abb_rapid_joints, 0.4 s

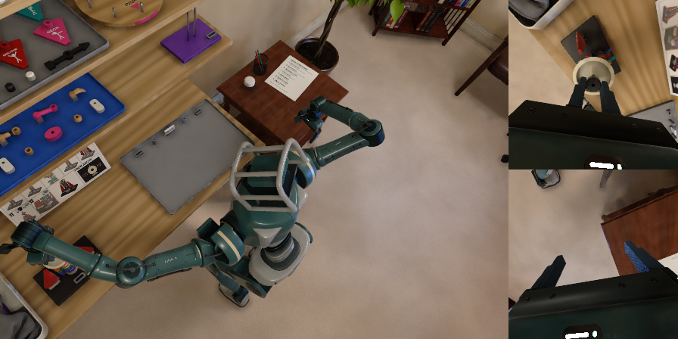R joints 43 137 -68 126 111 -61 90, 169 -518 74, 0 0 -100, 99 -17 0, 110. L joints 133 64 -120 45 -84 109 23, 422 624 249, 0 0 -100, 71 -71 0, 26. Torso joints 223. Base. Camera -148 539 1553, 21 -43 -88, -74 -66 15
T_ROB_R: MoveAbsJ [43.4,137.0,-68.1,126.0,110.7,-61.4,90.2], vmax, fine, tool0;
T_ROB_R: g_MoveTo 110.0;
T_ROB_L: MoveAbsJ [133.0,63.8,-119.6,45.4,-84.2,109.4,22.8], vmax, fine, tool0;
T_ROB_L: g_MoveTo 26.4;
Set_torso [223.2];
Set_base [0.0,0.0,0.0];

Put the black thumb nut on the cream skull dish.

T_ROB_L: MoveAbsJ [132.8,64.4,-119.6,46.3,-84.3,108.9,23.3], vmax, fine, tool0;
T_ROB_L: g_MoveTo 0.0;
Set_base [0.0,-0.1,0.0];
